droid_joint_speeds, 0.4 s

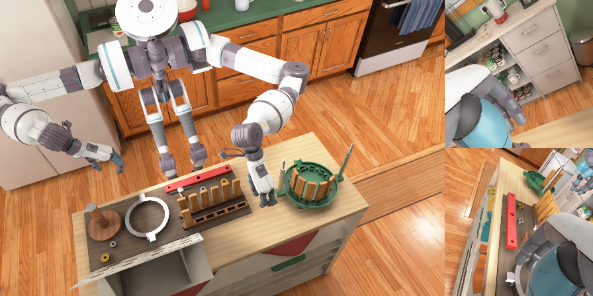R joints 69 92 -32 128 117 -64 -36, 490 -336 204, 0 0 -100, 35 94 0, 60, tips 21 18 153, 30 98 155, 6 98 154. L joints 116 42 -78 97 55 -84 64, 853 164 207, 1 0 -100, -99 -17 -1, 26, tips 21 -34 153, 30 -81 154, 6 -81 155. Torso joints 419. Base. Camera 1389 -124 1252, -60 18 -78, 36 93 -6

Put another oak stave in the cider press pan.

[-0.01, 0.00, -0.01, 0.00, -0.01, 0.01, 0.00, 0.50, 0.000, 0.000, 0.000, 0.000, 0.000, 0.000, 0.000, 0.000, 0.000, 0.00, -0.32, -0.07, 0.12, -0.06, -0.12, 0.24, 0.78, 0.000, 0.000, 0.000, 0.000, 0.000, 0.000, 0.000, 0.000, 0.000, 0.004, 0.000, 0.000, 0.000]
